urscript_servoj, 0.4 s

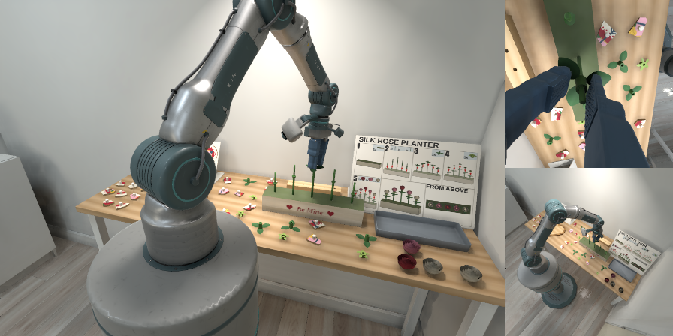R joints 27 36 97 0 53 -89, 521 -247 207, -9 5 -99, -88 47 11, 23. Torso joints 255. Base. Camera -380 -281 600, 87 25 -41, 27 -96 -2
servoj([0.4690, 0.6358, 1.6914, 0.0061, 0.9169, -1.5491])
rq_move(188)
set_torso([0.255])
set_base([0.000, 0.000, 0.0000])

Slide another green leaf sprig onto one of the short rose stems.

servoj([0.4685, 0.6034, 1.6935, 0.0059, 0.9469, -1.5484])
